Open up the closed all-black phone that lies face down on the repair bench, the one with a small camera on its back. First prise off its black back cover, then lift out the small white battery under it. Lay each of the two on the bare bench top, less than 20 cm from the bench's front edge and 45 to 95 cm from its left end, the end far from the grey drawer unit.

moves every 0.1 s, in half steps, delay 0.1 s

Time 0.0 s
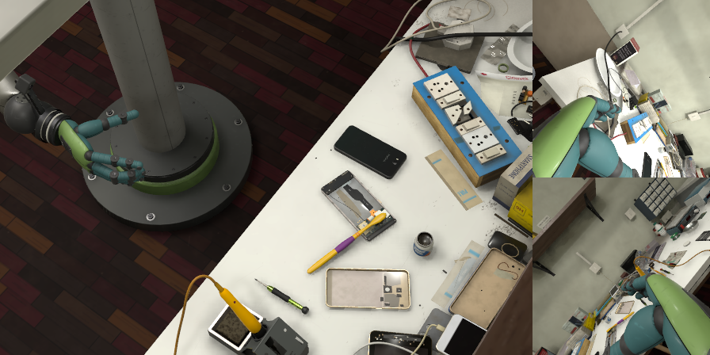C558 R423781447599506516516498401096t515488623i521606624m504606625r487607622l472604602e324791532 L544784584492508401405468505096t515512623i521394624m504394625r487393622l472396602e449791668

hold
Lt507496501i500497499m500499500
Lt537474501i501491496m500491499r500496499
Lt558443487i503475486m500478495r499487495l497496497
Lt551418467i505469479m500461482r497472485l494491493
Lt512411453i505470475m500464479r496469480l490484486
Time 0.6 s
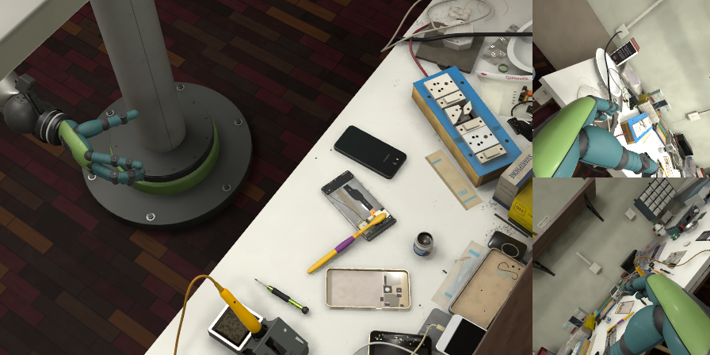C558 R423781447599506516516498401096t515488623i521606624m504606625r487607622l472604602e324791532 L544784584492508401405468505083t563477620i523379617m504378623r487385619l471395602e449791668

Lt487437463i503485485m501480487r496478484l491484485
Lt479467481i501494493m501491491r498489489l493487486
Lt486489495i500497496m500496496r499496495l497494493
Lt491495499
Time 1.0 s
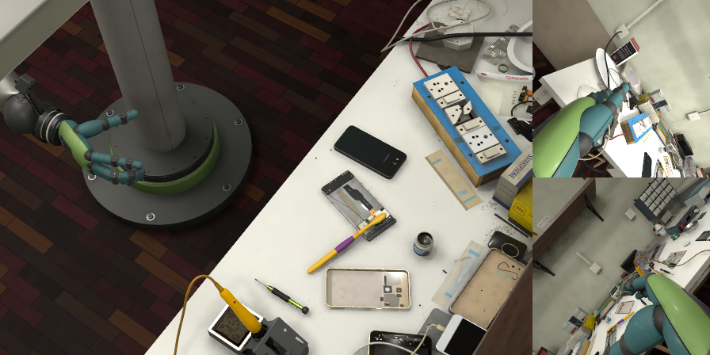C558 R423781447599506516516498401096t515488623i521606624m504606625r487607622l472604602e324791532 L544784584492508401405468505032t564401577i526360601m505350605r483358600l462380589e449791668

R509504502493496504500t500501500i500499500r500496500l500498501 L491508482507504494500t495497499l499498497
R524508503483490513500t500511503i500494502m500497501 L474522455514510485500
R533512505478486517500t500502501i500498501m500497500r500498500 L467532439519514480500t499499499
R536514508477484519500t500501501i500499501m500497500r500499500 L464534434523516479500
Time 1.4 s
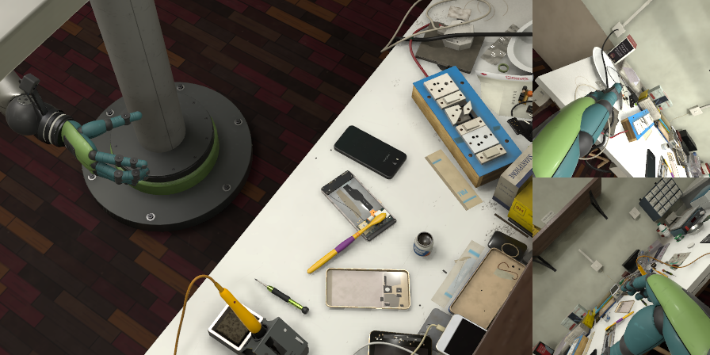C558 R427782447597513520521491403096t515493625i521603625m504605626r488603622l472602603e325791528 L541788577488516402404475508029t556397575i526360601m504346602r483356598l461379588e450792666

R536514508475484520500 L463536432525516478500
R536514508473484521500 L463536432524518476500t501500499
R538512508475484520500t500499500 L466536433524518476500
R538512508475484520500l500499501 L467536437524516476500
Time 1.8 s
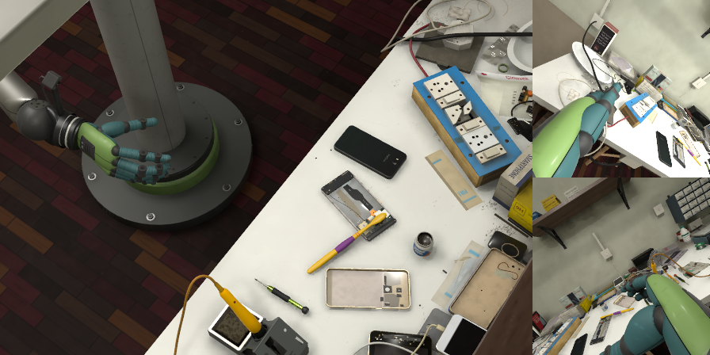C558 R433786449592530527534478408096t515492624i521602625m504603625r488603622l472602603e327790522 L533795564481533408402488516028t555396575i526360601m504346602r483356598l461379588e452793663

R538514508475484520500 L466534435522516477500t499500500
R536514508475484520500 L469534436523516479500t499500500
R536512508475486520500 L471532438525516478500
R536512510474486518500 L471530438524516476500
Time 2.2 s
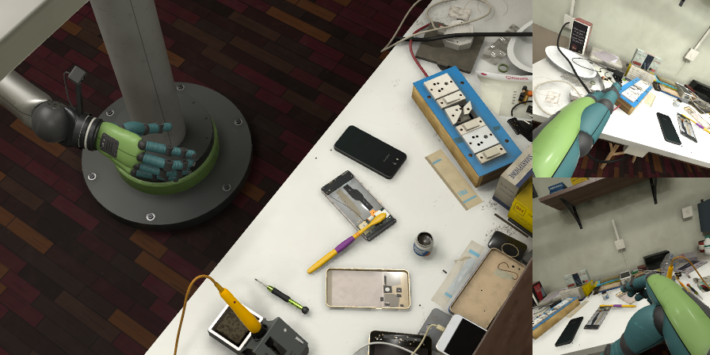C558 R441790451582548530549468419096t515491624i521603625m504603625r488603622l472601604e329787513 L526804550477553418404501527028t555396574i526360601m504346602r483356598l461379588e455794656

R538512510474484518500l500501500 L471532438524516476500
R538514510475484520500 L474532439523516479500
R538514510475484520500 L476528438522516477500
R538514510475484520500 L476528438524518476500
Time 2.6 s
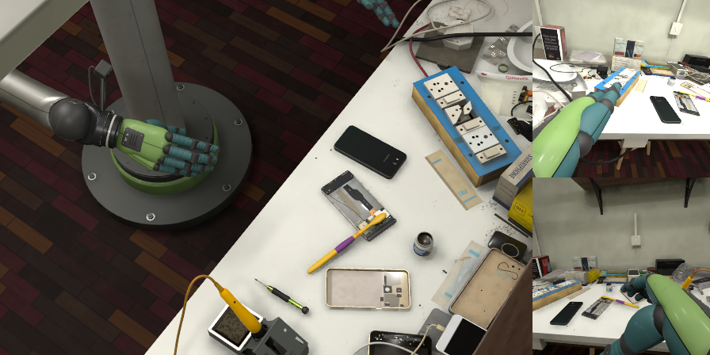C558 R449793453571565528563461433096t515491624i521603625m504603625r488603622l472601604e333785505 L520812537478570432409511540028t555396574i526360601m504346602r483356598l461379588e458796647

R538512510475484520500 L476528438524518476500
R536512510475486520500 L478526440522516477500
R536514510474486518500 L478524440523516479500
R539516511474484518500 L478522440525516478500
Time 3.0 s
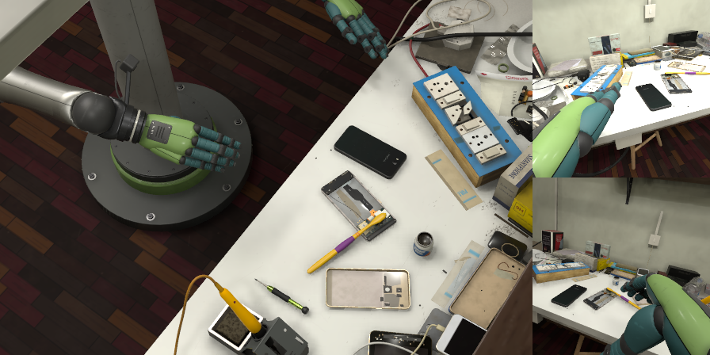C558 R457797455556580521576460449096t515491624i521603625m504603625r488603622l472600604e339783498 L515819524484585449418518555028t555396574i526360601m504346602r483356598l461379588e461797635

R539514511475484520500 L478522440524516476500e533488451
R537514512475484520500 L480520439522516477500e553478459
R539514511475484520500 L482520441522516477500e550476452
R539516511474484518500 L482520439522516477500e544472443
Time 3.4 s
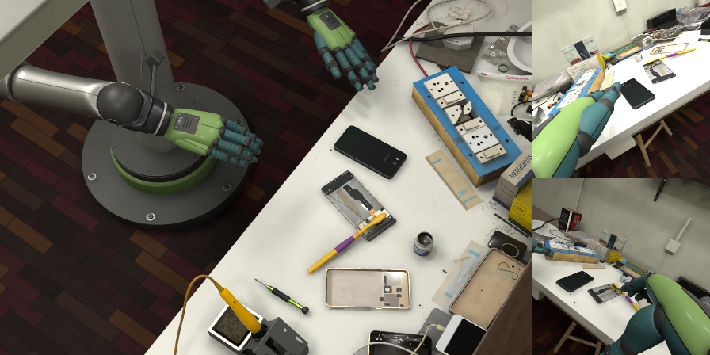C558 R465800457542590511587464467096t515491624i521603625m504603625r488603622l472600605e348781493 L511824511495594467429520568028t555396574i526360601m504346602r483356598l460379588e468794624

R539514511474484518500 L486522437523516479500e535472435
R539516513475484520500 L495528441521516479500e519474430
R539516513475486520500 L506536450514512485500e505480440
R537516512474486518500 L519544465e502486456
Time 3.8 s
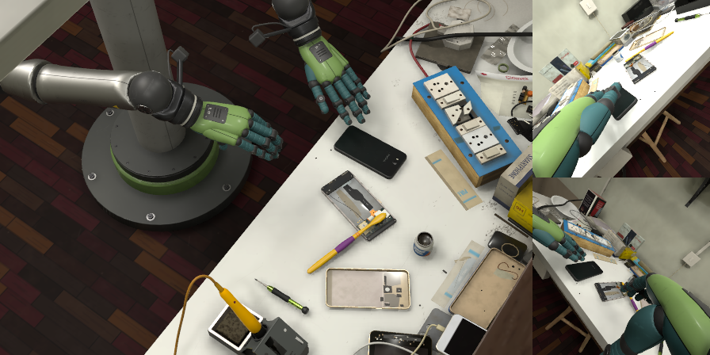C558 R474805460525597495596474486096t515491624i521603625m504603625r488603622l472600605e361779488 L509830497509598485443518580028t555396574i526359601m504346602r483356598l460379588e476787607

R533514511478486517500 L523540479
R528512509481488514500 L517530487
R519508507486492510500 L510516493
R512506505492494507500 L503506497
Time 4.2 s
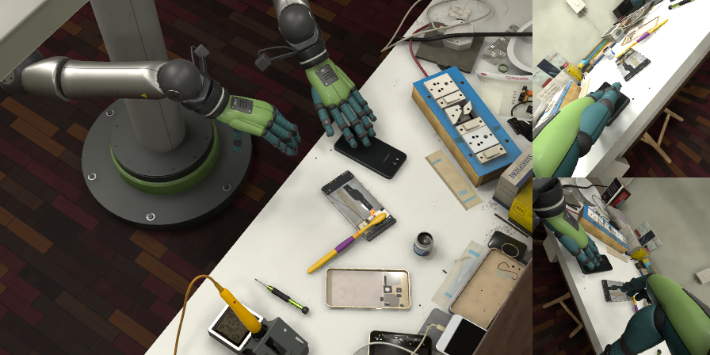C558 R480808461516597483599483498096t515491624i521603625m504603625r488603622l472600605e367778487 L513838493510599486444517581028t555396574i526359601m504346602r483356598l460379588e476785603

R507502504
hold
hold
hold
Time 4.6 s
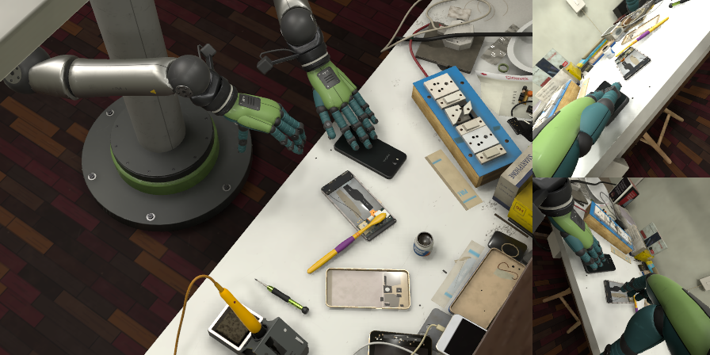C558 R481808462514597479599486501096t515491624i521603625m504603625r488603622l472600605e370777487 L513838492510598486444517581028t555396574i526359601m504346602r483356598l460379587e476785602

L500502500l500498497
L500508500
L500512500
L500512500
L500512500
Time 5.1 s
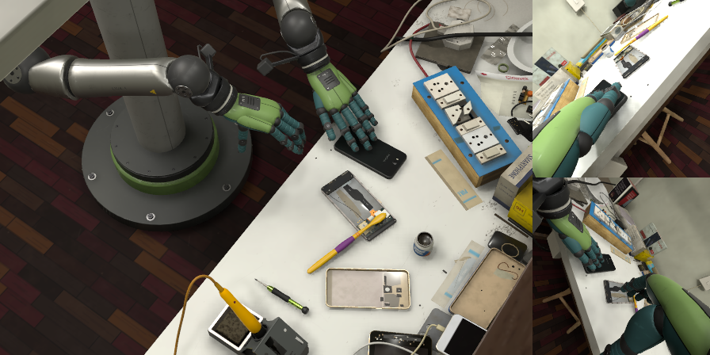C558 R481808462514597479599486501096t515491624i521603625m504603625r488603622l472600605e370777487 L513840492510598486444517581028t555396574i526359601m504346602r483356598l461379588e475785602

L500512500
L501512502i501498496
L500498500
Li501498497
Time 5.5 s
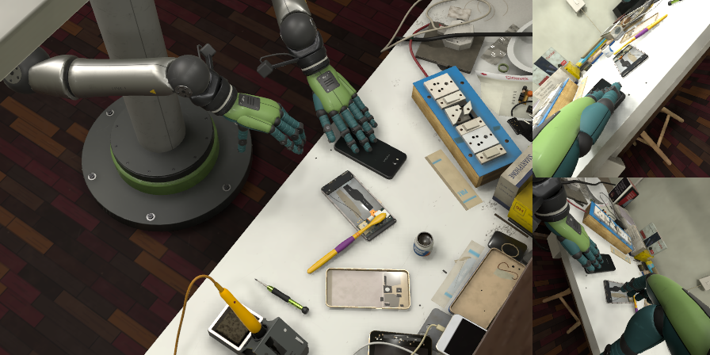C558 R481808462514597479599486501096t515491624i521603625m504603625r488603622l472600605e370777487 L513841492510598485444518581029t555396574i526358599m504346601r483356598l461379588e475786602

Li501498496
Li501498498
Li501498496
Li501497495
L501502502
L501508502i500498498m501501501
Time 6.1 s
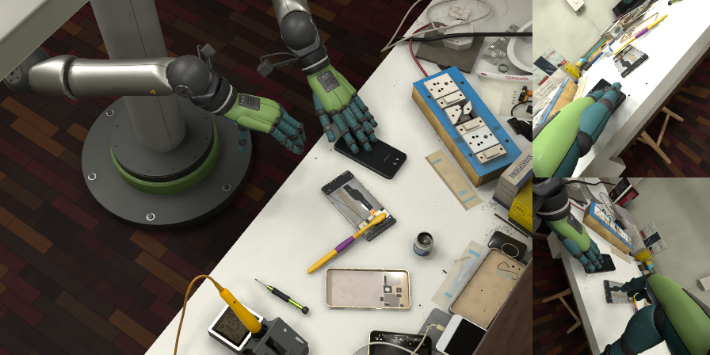C558 R481808462514597479599486501096t515491624i521603625m504603625r488603622l472600605e370777487 L513841492510598485444518581030t555396574i527358598m504346601r483356598l461379588e475786602

L497510505
L487508512
L476506524i500498497m500503503
L464504534i500500499
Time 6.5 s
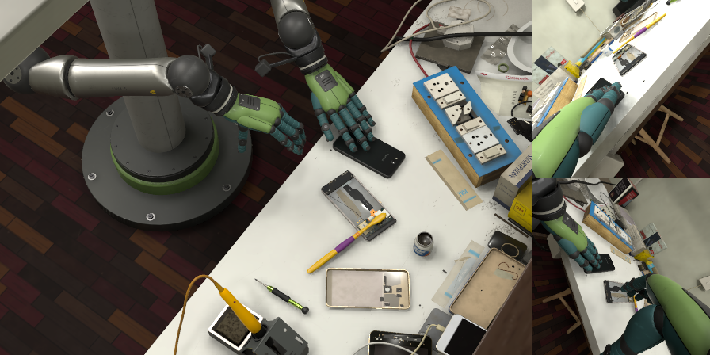C558 R481808462514597479599486501096t515491624i521603625m504603625r488603622l472600605e370777487 L510842495510598485444518581031t555396574i527355596m504345599r483355597l461379588e473788605

L457504540m500504504r500501501l499498497
L456504540i500501502
L459504537
L464504534m501504504r500501502
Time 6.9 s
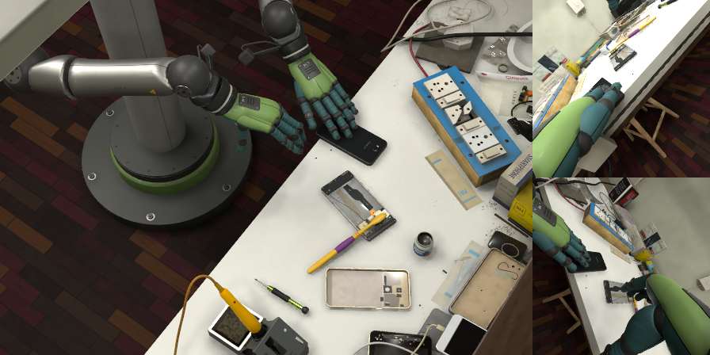C558 R481808462514597479599486501096t515491624i521603625m504603625r488603622l472600605e370777487 L501842503511598485444519581031t555396574i527356596m504345600r482355597l460379588e469792614

L474504524i500501500m501504505
L484504515i500501500m500503504r500501501
L489504512r500500501
Lm500504505
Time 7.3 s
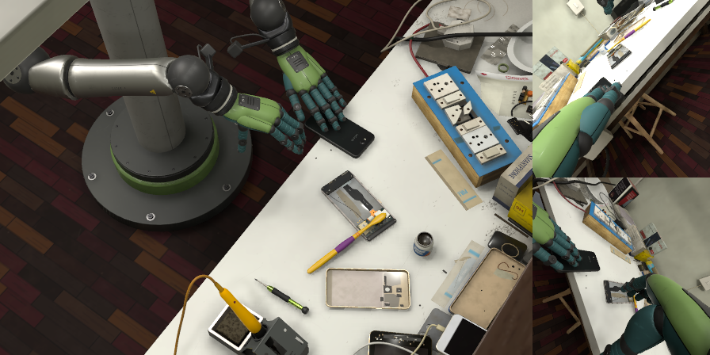C558 R481808462514597479599486501096t515491624i521603625m504603625r488603622l472600605e370777487 L498842506511598485444519581030t555396574i527357597m505345600r482355598l460379588e467794618

Lm500505506
Lr500501501
Lm500505506r500502502
R508502506498494501500 L498500501m500505506
R520508517496484501500 L498490501m500506506r500501500
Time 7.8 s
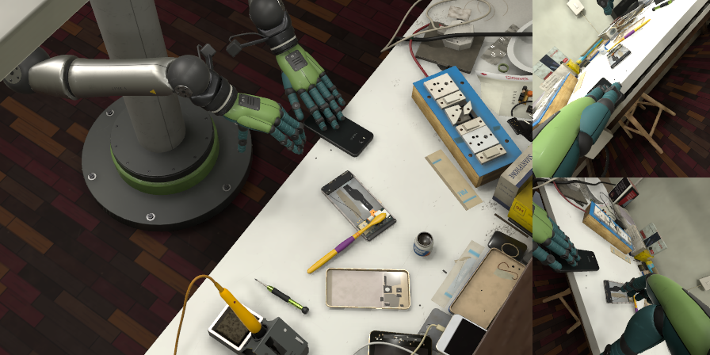C558 R481808462514597479599486502096t515491624i521603625m504603625r488603622l472600605e370777487 L497842507511598485444519581030t555396574i527357596m504346601r482356599l460379588e466794619

R531514526496476501500 L492484507500498500500m500505505r500499499
R534516530497472503500 L475486520497498497500m500504504e487508527
R536514531495472504500 L455496532491496492500m500498498e465516546
R536514531494472502500 L440510543486494487500m500496496
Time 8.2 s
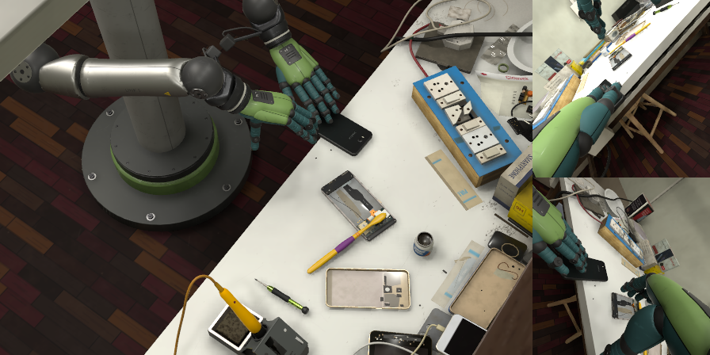C558 R488811468516596479597488520096t515491624i521603625m504603625r488603622l472600605e375776486 L494839510513598483443521579027t555396574i527357596m504351607r482355598l460379588e465795621

R536514529494470502500 L430520546483494486500
R536516531494470502500 L433526543483492484500m500498497e415518558
R536516531495472504500 L452530529480490483500e435510540
R536514531497472503500 L479538506478490481500e455506511
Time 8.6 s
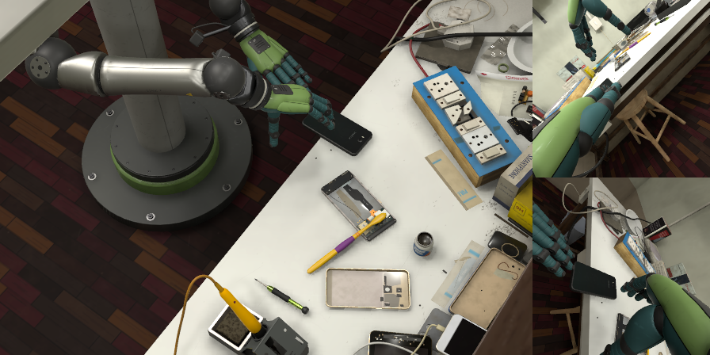C558 R497815475519596479589492544096t515491624i521603625m504603625r488603622l472600605e385773487 L479844519527592471442540571029t555396574i527357597m504347602r482355598l460379587e446800636

R536514529496472501500 L500546487475490480500e473504485
R536516529494472502500 L506548479475490480500e485502469
R536514531494472502500 L506544477477490480500
R536514531495470504500 L508544477477490480500
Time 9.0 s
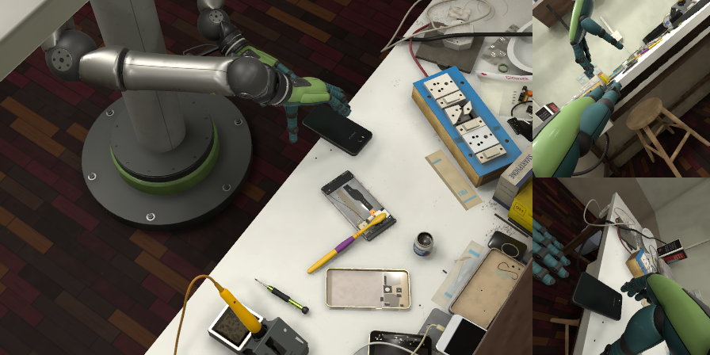C558 R505818482522595480578495563096t515491624i521603625m504603625r488603622l472600605e395771489 L481854515542580458444559558029t555396574i527357597m504347602r482355598l460379587e442800630

R536516529495470504500 L510534478478494483500
R535520527494472502500 L513516481486498489500
R528528523496478501500 L513504488
R514538513
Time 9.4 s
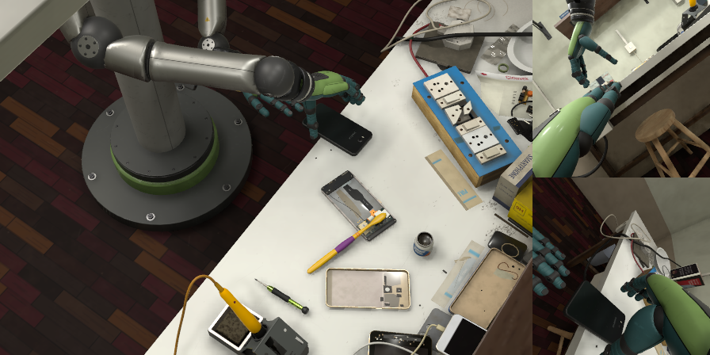C558 R512822488524595481564499577096t515491624i521603625m504603625r488603622l472600605e405768493 L483858511551571452448570550029t555396574i527357597m504347602r482355598l460379587e445800622

R504542505
R500532500500500500500
R500520500
hold
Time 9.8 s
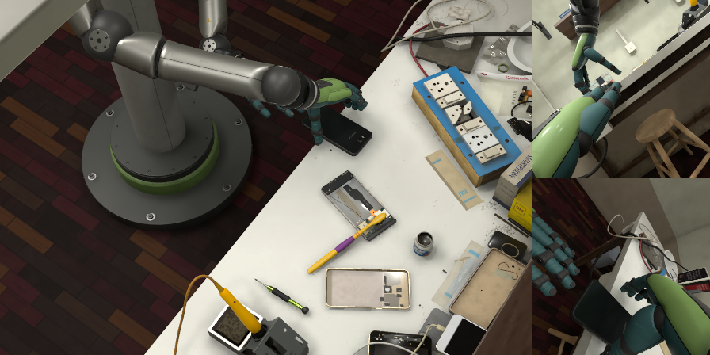C558 R513829489525595481562499578096t515491624i521603625m504603625r488603622l472600605e409768497 L484858511550572452448570550029t555396574i527357597m504347602r482355598l460378587e446799621

hold
hold
Ll500498497
R500504500
R500508500
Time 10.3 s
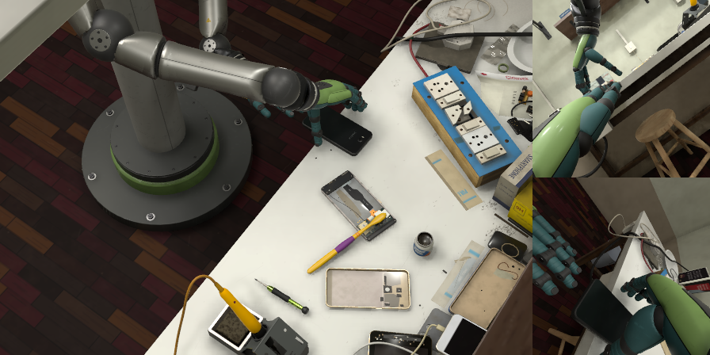C558 R513830489525595481562499578096t515491624i521603625m504603625r488603622l472600605e409768497 L484858511550572452448570550029t555396574i527357597m504347602r482355598l460378587e446799621

R500510500
R500510500
R500510500
R500510500
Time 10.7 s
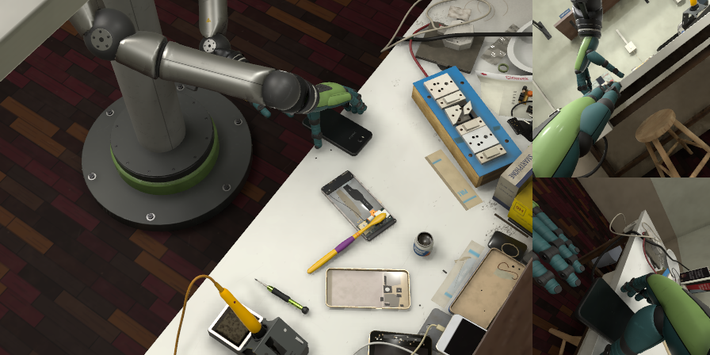C558 R513832489524595481562499578096t515491624i521603625m504603625r488603622l472600605e410768498 L484858511550572452448570550029t555396574i527357597m504347602r482355598l461378587e446799621

R502510499
R502510499
R498500501
hold
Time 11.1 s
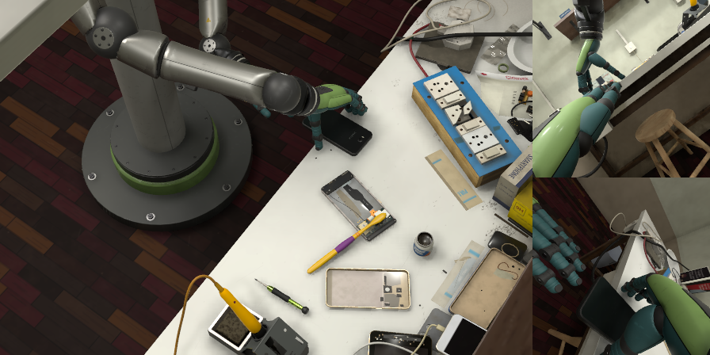C558 R513833489525595482562499578096t515491624i521603625m504603625r488603622l472600605e411768499 L484858511550572452448570550029t555396574i527357597m504347602r482355598l461378587e446799621

Ri500499501
hold
hold
hold
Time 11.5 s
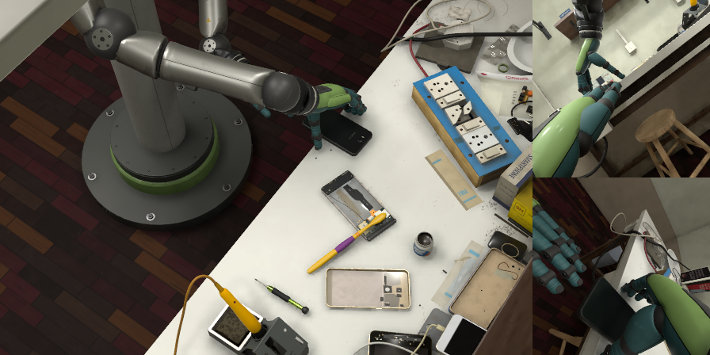C558 R513833489525595481562499578096t515491624i521602625m504603625r488603622l472600605e410768498 L484858511550572452448570550029t555396574i527357597m504347602r482355598l461378587e446799621

R490498507t500506501i500498500m500495500r500495500l500495502
R478498517t500511501i500492500m500490500r500490500l500491504
R468500524t500512500i500492499m500489500r500488500l500489504
R466502527t500509500i501494499m500488500r500488500
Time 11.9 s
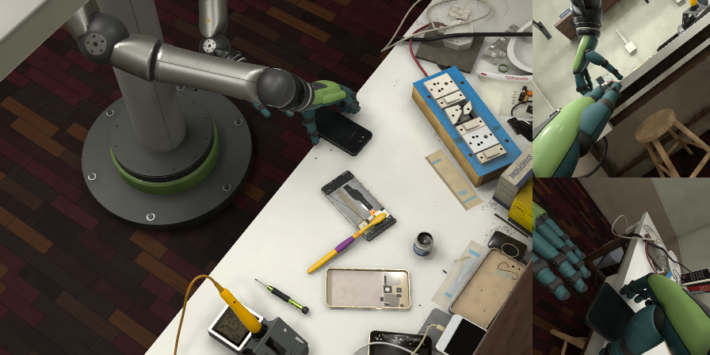C558 R509833492525595481562499578078t515501625i520593626m504594625r488593622l473590609e404772497 L484858511550572452448570550029t555396574i527357597m504347602r482355598l461378587e446799621

R478504517t500508499i501493499m500488500r500489500l500496500
R493508506t500508500i500490500m500495500r500495500
R500508500t500498500i500497500m500500499r500498500l499502499
Rt501509500i500499500m500498499
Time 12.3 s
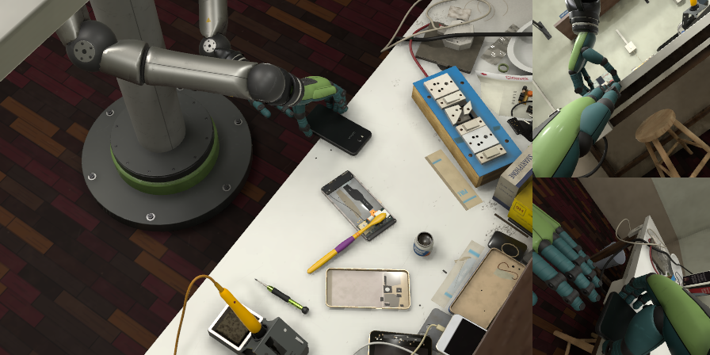C558 R506834494525595481562499578066t515506624i521586626m504587626r488584622l474583611e400774496 L484858511550572452448570550029t555396574i527357597m504347602r482355598l461378587e446799621

Rt501521499i500494500m500494499
Rt502530497i500489500m500492500l499503498
Rt501527497i500488500m500491500l499503498
Rt501528496i499484499m500487499r500497500l499500498
